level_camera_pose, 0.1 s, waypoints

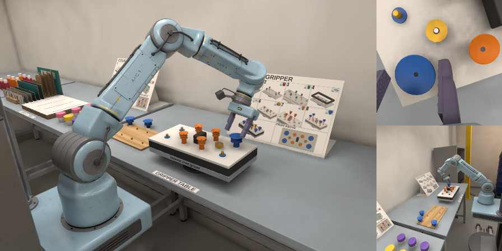R 127 367 904, -44 85 -30, -62 -5 78, 58. Base. Camera 1370, -1 37 93, 100 4 0
R532592476456585470438495578058 B500500500

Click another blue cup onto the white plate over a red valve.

R516585490462587470431495572058
